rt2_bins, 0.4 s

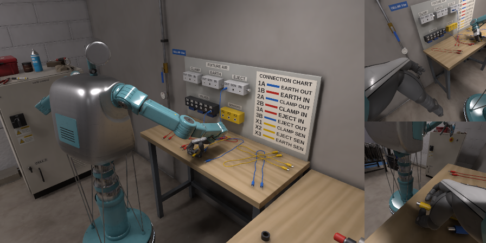R 313 -419 2, -55 5 -83, 6 100 2, 13, tips 17 27 106, 18 67 108, 5 43 74. L 305 350 230, -17 -38 -91, -91 42 0, 96, tips 15 12 123, 21 -106 124, 4 -106 125. Base. Camera -715 -1128 790, 73 55 -41, 58 -81 -6

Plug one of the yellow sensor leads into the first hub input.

0 127 128 134 131 124 130 215 128 127 128 128 128 128 128 128 128 128 128 128 128 128 128 0 128 128 128 128 128 128 128 128 128 128 128 128
